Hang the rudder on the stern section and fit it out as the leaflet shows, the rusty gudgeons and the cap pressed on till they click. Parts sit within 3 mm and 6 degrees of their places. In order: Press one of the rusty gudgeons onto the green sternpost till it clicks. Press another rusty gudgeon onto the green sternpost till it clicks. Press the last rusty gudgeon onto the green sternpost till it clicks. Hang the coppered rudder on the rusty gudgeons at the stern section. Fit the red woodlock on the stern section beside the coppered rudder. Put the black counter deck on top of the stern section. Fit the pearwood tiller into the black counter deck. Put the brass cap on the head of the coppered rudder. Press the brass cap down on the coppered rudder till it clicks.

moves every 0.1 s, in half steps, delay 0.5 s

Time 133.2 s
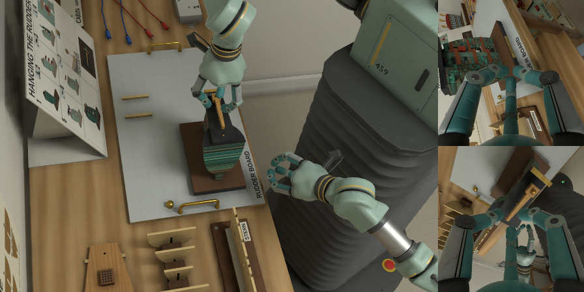C555 R523738445499600500595501530027t500478647i518511646m482511647e515671516 L563780432445555563579560516009t500512646i511494647m489494647e650763354

R455612440500440502500
R465622452500442502500
R473628464498442500500
R481634474498446500500
R487632483498450500500
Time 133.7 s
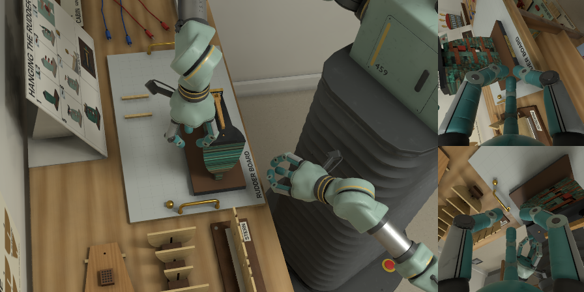C555 R509749426500600500578500563030t500477647i520512646m480512647e514676498 L563780431445555563579560516009t500512646i511494647m489494647e650763354

R494620491500460502500
R498600498500470502500
R500564500
R502532500
hold
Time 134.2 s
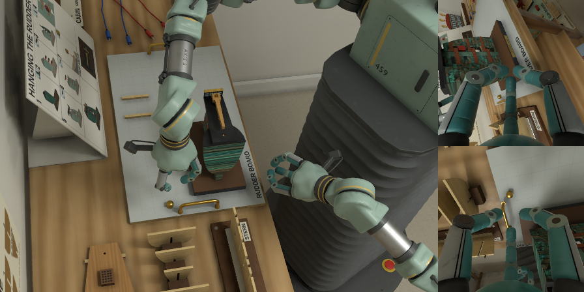C555 R502775417501600500546499589031t500477647i520512646m480512647e513693484 L563780431445555563579560516009t500512646i511494647m489494647e650763354

hold
hold
R503510505
R501522506
R501530506
